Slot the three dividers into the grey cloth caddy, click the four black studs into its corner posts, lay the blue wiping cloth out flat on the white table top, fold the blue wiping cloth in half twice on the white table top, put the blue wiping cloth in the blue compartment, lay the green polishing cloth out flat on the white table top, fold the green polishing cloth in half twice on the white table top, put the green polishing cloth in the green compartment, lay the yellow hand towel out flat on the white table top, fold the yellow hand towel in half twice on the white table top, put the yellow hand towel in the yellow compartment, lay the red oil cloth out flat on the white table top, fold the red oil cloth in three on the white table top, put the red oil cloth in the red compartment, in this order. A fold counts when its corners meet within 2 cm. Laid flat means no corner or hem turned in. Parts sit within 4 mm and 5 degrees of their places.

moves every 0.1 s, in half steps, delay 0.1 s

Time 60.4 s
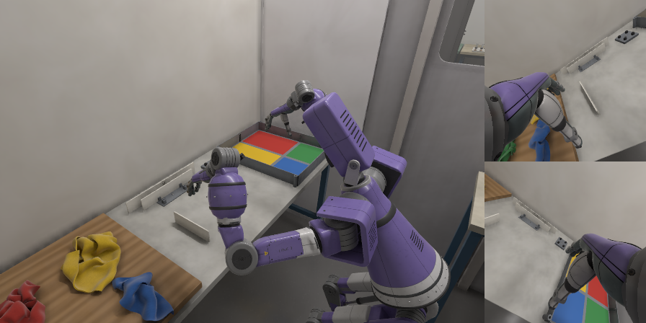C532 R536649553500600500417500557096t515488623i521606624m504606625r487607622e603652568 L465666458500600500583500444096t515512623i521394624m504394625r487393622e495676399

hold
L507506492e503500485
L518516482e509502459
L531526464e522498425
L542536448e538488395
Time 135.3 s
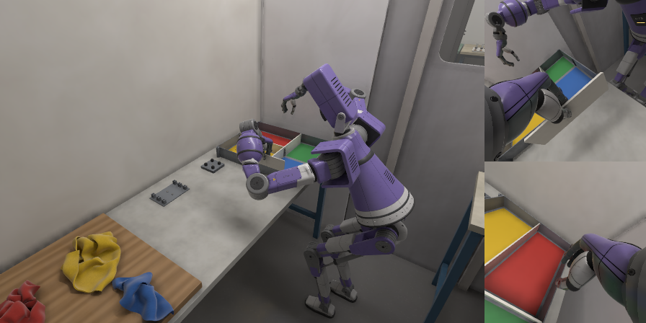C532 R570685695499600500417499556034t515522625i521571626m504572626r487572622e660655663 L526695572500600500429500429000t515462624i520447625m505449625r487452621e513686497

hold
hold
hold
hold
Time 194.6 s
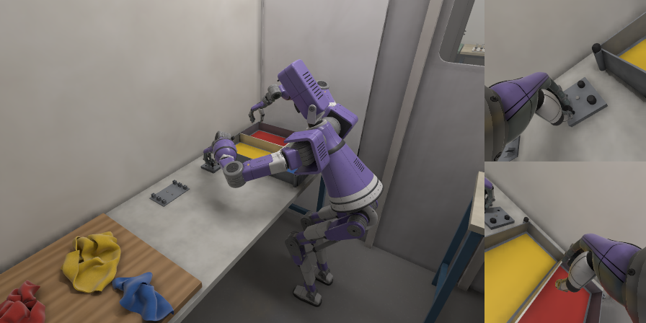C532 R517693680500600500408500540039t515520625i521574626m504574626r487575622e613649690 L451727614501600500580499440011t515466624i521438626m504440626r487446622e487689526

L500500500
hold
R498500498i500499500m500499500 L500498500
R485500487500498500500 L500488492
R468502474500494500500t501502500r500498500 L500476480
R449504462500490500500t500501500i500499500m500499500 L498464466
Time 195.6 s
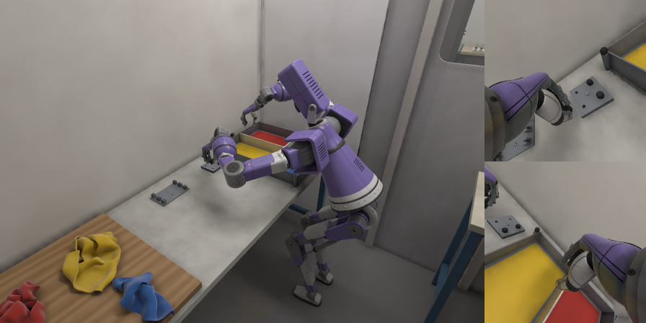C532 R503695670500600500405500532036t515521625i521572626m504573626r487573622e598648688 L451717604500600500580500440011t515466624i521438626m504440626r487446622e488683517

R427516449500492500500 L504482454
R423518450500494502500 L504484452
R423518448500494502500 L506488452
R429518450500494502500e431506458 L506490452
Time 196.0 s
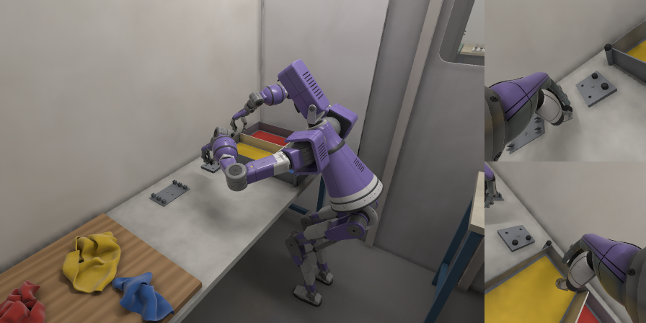C532 R487698658500600500403501525035t515522625i521572626m504572626r487573622e581648681 L452713594500600500580499440011t515466624i521438626m504440626r487446622e490681508

R429520450500492502500 L508490451
R428516453500492502500 L507490449
R426518453500494500500 L505490450
R424522455500494502500 L504490454
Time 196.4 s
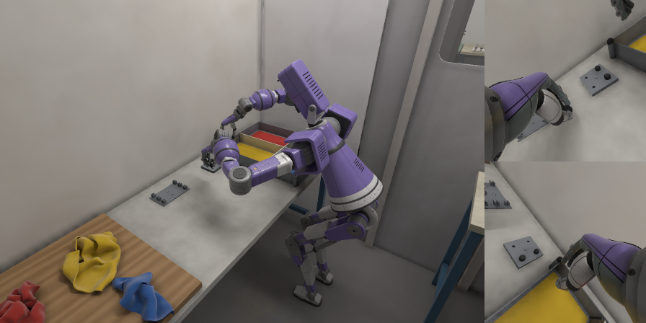C532 R472702647500600500402500520035t515522625i521572626m504572626r487573622e566651671 L454711584500600500580499440011t515466624i521438626m504440626r487446622e494679498

R429528458500494502500e443524437 L505492460
R444534468500496502500 L506494464
R460538476 L508496470
R470544484 L509496477
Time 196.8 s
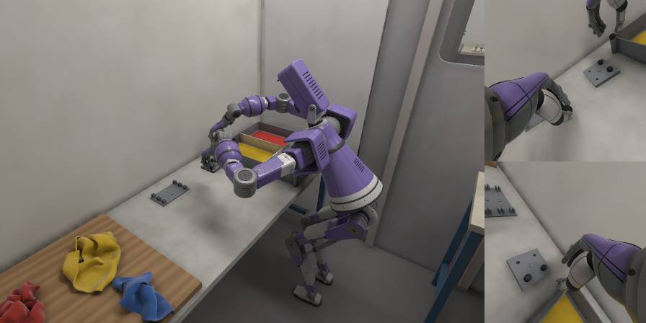C532 R457708638501600500401501516035t515522625i521572626m504572626r487573622e553657657 L455709574501600500580499440011t515466624i521439626m504440626r487446622e499676490

R475548489 L506496482
R475552491 L505500487
R478552493 L506502488
R484542493e489540478 L506500488t500482494
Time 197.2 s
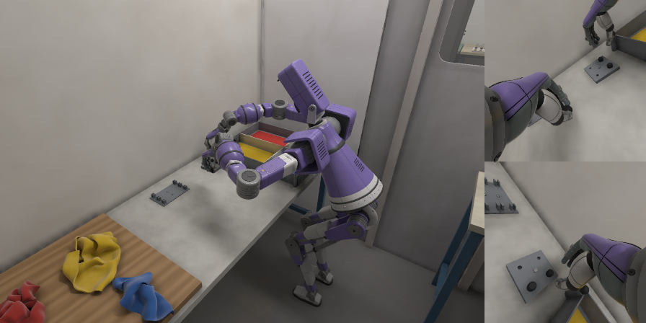C532 R451719635500600500401500516035t515522625i521572626m504572626r487573622e548664650 L457709570501600499580499440011t515466624i521439626m504440626r487446622e502674486

R491530496 L504500491
R496514499
hold
hold
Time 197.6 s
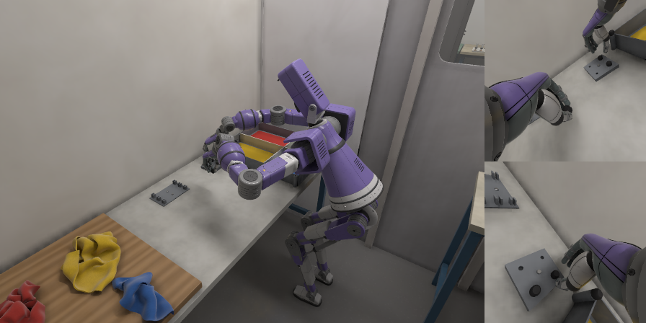C532 R448725634500600500401500516035t515522625i521572626m504572626r487573622e546670647 L458709569501600499580499440011t514466624i521439625m504440626r487446622e503673484

R500500500 L500498500
hold
hold
R500504498 Lt503481493i500511496
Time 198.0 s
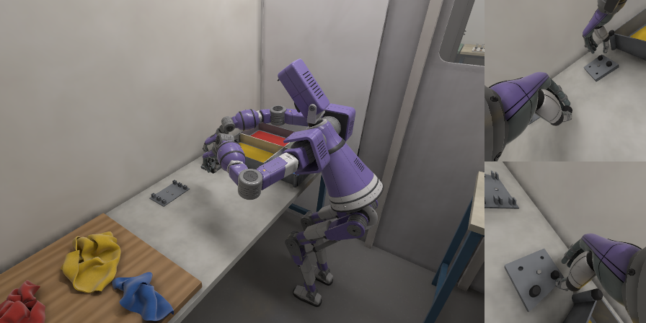C532 R448725634500600500401500516035t515522625i521572626m504572626r487573622e546670647 L458709569501600499580499440011t513466624i521439625m504440626r487446622e503673484

R499508496r500499500e500514498
R499512496
R499516496
R497516495 L500500500
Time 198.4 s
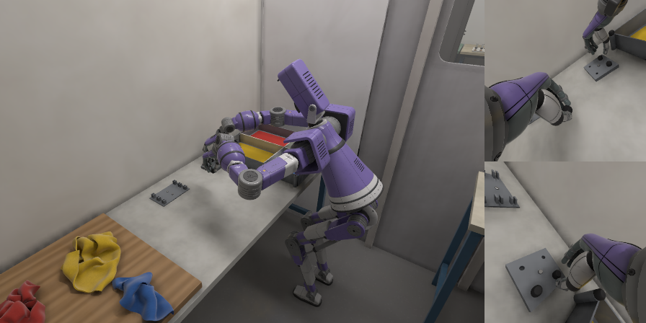C532 R448727634500600500401500516035t515522625i521572626m504572626r487572622e546672646 L458709569501600499580499440011t513466624i522440625m504440626r487446622e503673484

R497518497
R498516500
R498516500
R500514500 Lt504482493
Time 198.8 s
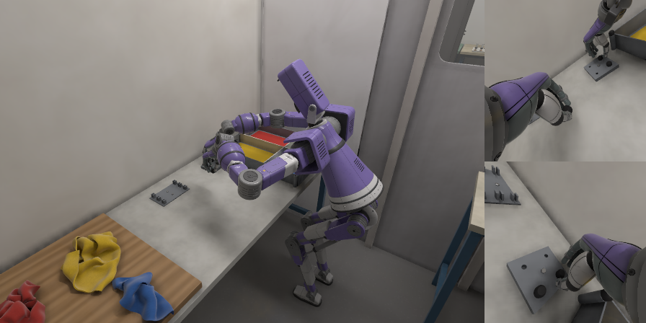C532 R448730633500600500401500516035t515522625i521572626m504572626r487572622e545675645 L458709569501600499580499440011t513466624i522440625m504440626r487446622e503673484

R502510500
hold
hold
hold
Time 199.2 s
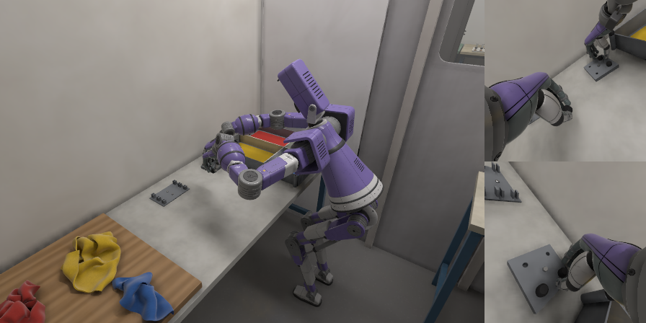C532 R448733633500600500401500516035t515522625i521572626m504572626r487572622e545676645 L458709569501600499580499440011t514466624i522440625m504440626r487446622e503673484

R500502500t500502500i500499500m500499500r500497500
Rt501508498i500495499m500497499
R502502500t500503500i500497500m500497500
Rt500505499i500497499m500498499
Rt501511497i500494498m500497499
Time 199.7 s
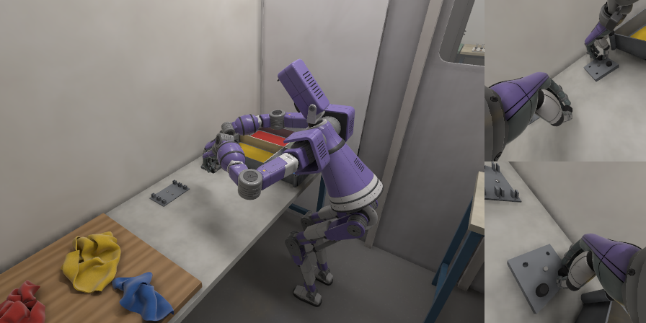C532 R448733633500600500401500516027t516527624i521568625m504570625r487569622e545676645 L458709569501600499580499440011t514466624i522440625m504440626r487446622e503673484

Rt500499500i500500501m500499500
Rt499498501i500501501m500499501r500497500
Rt499498502i500499501m500497501r500495500
Ri500495500m500495500r500495500
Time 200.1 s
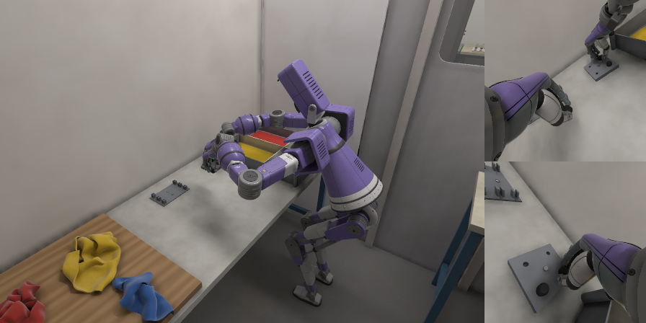C532 R448733633500600500401500516024t515529623i521567626m504568625r487568622e545676645 L458709569501600499580499440011t514466624i522440625m504440626r487446622e503673484

Rt500504500i500495500m500495500r500495500 Lt504482494i499512496
Rt500504500i500495500m500495500r500495500
Rt500504500i500495500m500495500r500495500
Rt500501500i500494500m500495500r500494500
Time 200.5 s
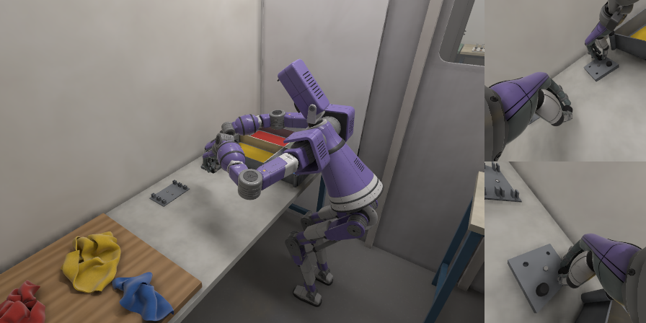C532 R448733633500600500401500516016t515532624i521562626m504562625r487562622e545676645 L458709569501600499580499440011t515466624i522440625m504441626r487446622e503673484

Rt500505499i500497499m500499499
Rt501516495i499492497m500497498
Rt503526489i499487494m500494496
Rt504528488i499485493m501492496
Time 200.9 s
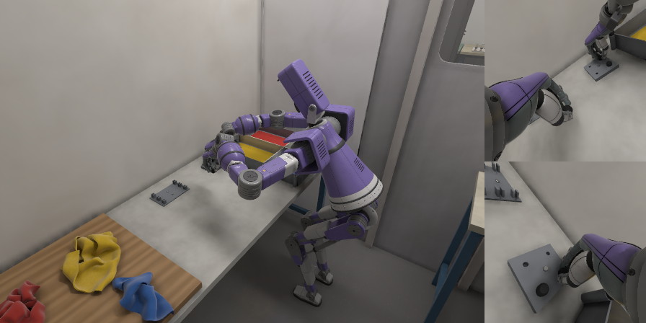C532 R448733633500600500401500516013t515533624i521560626m504561625r487556622e545676645 L458709569501600499580499440011t515467624i522440625m504441626r487446622e503673484

Ri499483493m501490496r500498500
Rt503524490
hold
hold
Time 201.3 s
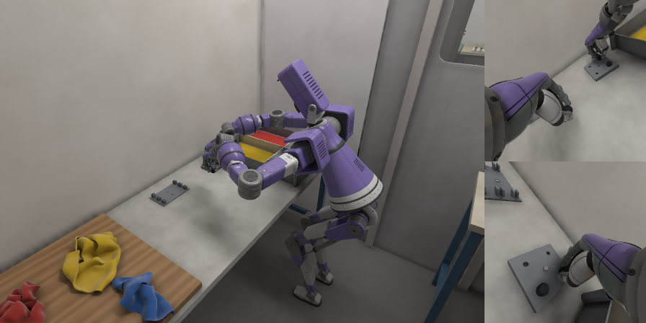C532 R448733633500600500401500516010t515535624i522560625m504561625r487554622e545676645 L458709569501600499580499440011t515467624i522440625m504441626r487446622e503673484

R500496500
R500492500
R500486500
R500482500
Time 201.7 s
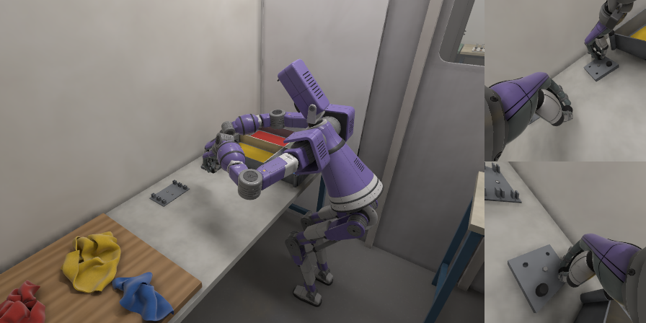C532 R448732633500600500401500516010t515535624i522560625m504561625r487554622e545675645 L458709569501600499580499440011t515467624i522440625m504441626r487446622e503673484

R498482500
R500482500
R502470500
R502454500
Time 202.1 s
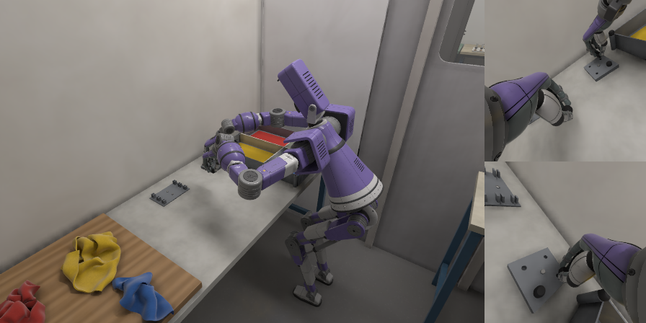C532 R448728633500600500401500516010t515535624i522560625m504561625r487554622e545674646 L458709568501600499580499440011t515467624i522440625m504441626r487446622e503673484

R503440497500498500500
R508436500
R520442516500504500500e513460530
R532456534500508498500
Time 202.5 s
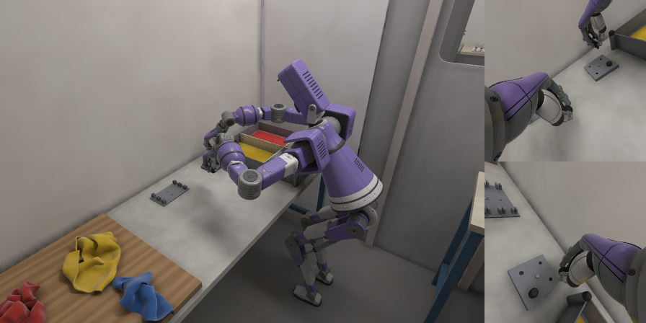C532 R450715633499600500401499516010t515535624i522560625m504561625r487554622e546668648 L458709568501600500580499440011t515467624i522440625m504441626r487446622e503673484

R543472554500510498500
R553484570500514500500
R558494577500516500500e553486570
R558496577500516498500
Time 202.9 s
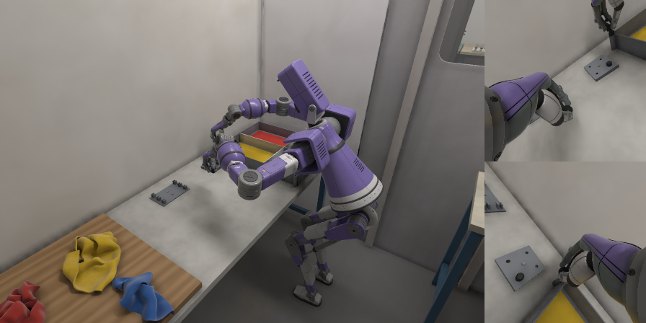C532 R460709646499600500403499525010t515535624i522560625m504561625r487554622e554662661 L458709569501600500580499440011t515467624i522440625m504441626r487446622e503673484

R559494579500514498500
R559496581500514500500
R559496579500516500500e558492549
R561498579500516498500 Le500498500
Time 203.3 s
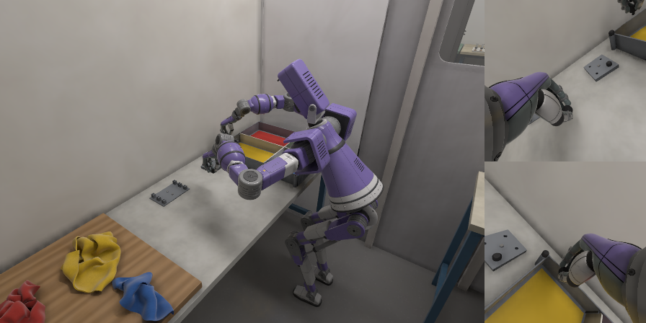C532 R473708663499600500407499536010t515535624i522560625m504561625r487554622e567661674 L458709569501600500580499440011t515467624i522440625m504441626r487446622e503673484

R560498575500514498500
R560498577500516500500
R561504581500516498500m501488495
R555502580500514498500
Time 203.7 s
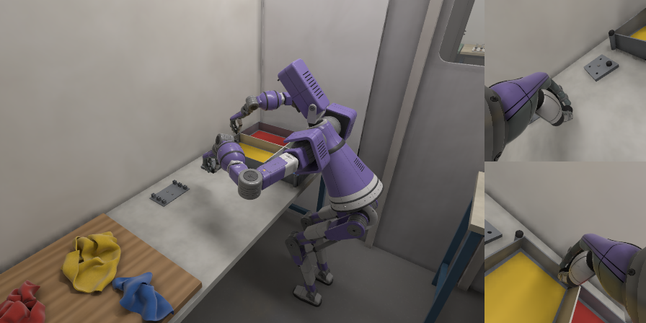C532 R486708680499600500412499547009t515536623i522557625m504562626r487554622e581659683 L458709568501600499580499440011t515467624i522440625m504441626r487446622e503673484

R559506581500514498500
R563508582500516500500e561504523
R564508584500516500500i498487495m501487494
R557508580500514500500
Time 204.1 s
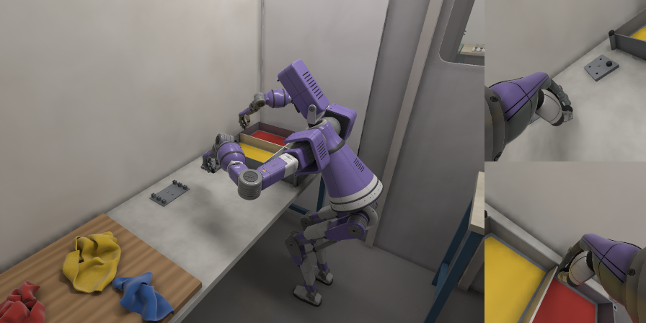C532 R499710699500600500418500557009t515536623i522557625m504562626r487554622e594661689 L458709569501600500580499440011t515467624i522440625m504441626r487446622e503673484

R555506580500514500500t502517494i499491497m501489495
R555508582500514498500t502516495e545502508
R559506581500516500500 Le500494500
R563506578502516500500
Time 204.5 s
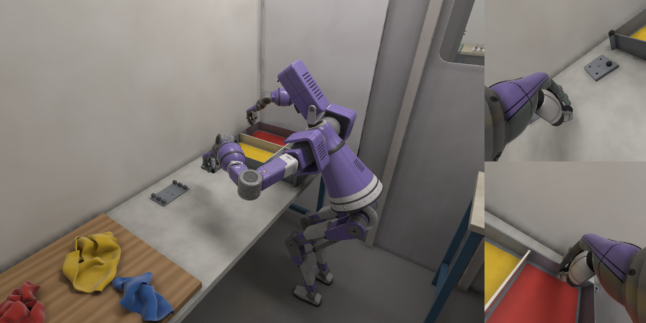C532 R511711716500600500424500565010t516535624i522558625m503561626r487554622e604663692 L458709569501600499580499440011t515467624i522440625m504441626r487446622e503674484

R560508577502514500500
R559510579500514500500
R557506582500516500500
R554506578500516500500t500518493
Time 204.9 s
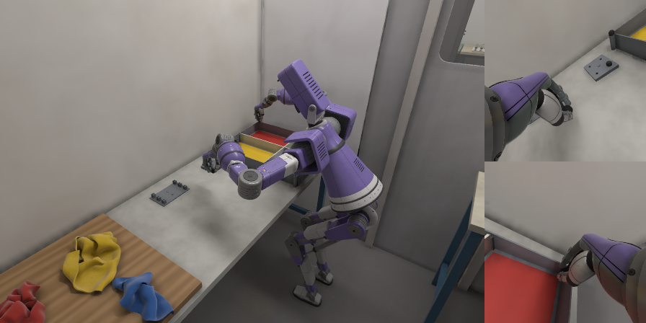C532 R525713733500600500432500573009t516535624i522558625m503561626r487554622e613664693 L458709569501600499580499440011t515467624i522440625m504441626r487446622e503673484

R543504564500512500500
R531502546500508500500t500517494
R515500523502504500500t500519492i499490496
R506500507t499517494i499491497e504492499 Li498513495
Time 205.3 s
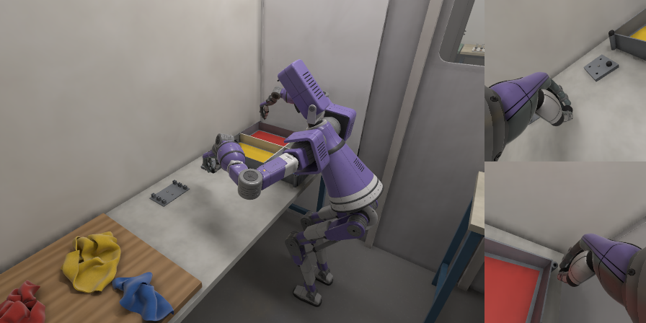C532 R533713746500600500438500578009t516535624i522558625m503561626r487554622e616665693 L458709569501600499580499440011t515467624i522440625m504441626r487446622e503673484

hold
hold
R494500501
R488500501
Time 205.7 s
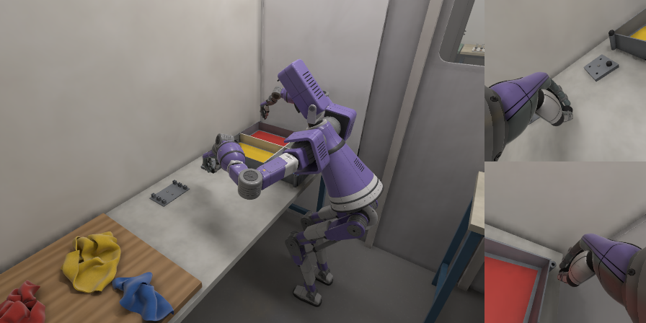C532 R533713746500600501438500579009t516535624i522557625m503561626r487554622e616664693 L458709568501600499580499440011t516467624i521440625m504441626r487446622e503673484

R482502502
R478502503
R476502503
R478502501
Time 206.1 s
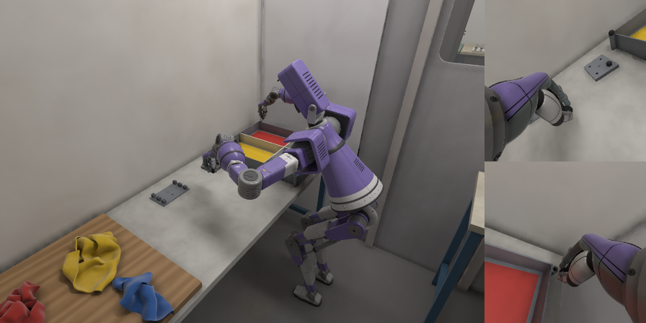C532 R529714747500600500438500578009t516535624i522557625m503561626r487554622e612665693 L458709569501600499580499440011t516467624i521440625m504441626r487446622e503673484

R480506500
R484510502
R490512502
R498508502
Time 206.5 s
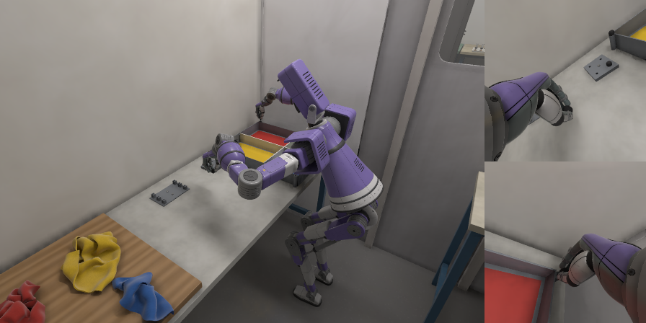C532 R525715747500600500438500578009t516535624i522557625m503561626r487554622e607665692 L458709569501600499580499440011t516467624i521440625m504441626r487446622e503673484

R500504502
hold
hold
R502500498
R501500496
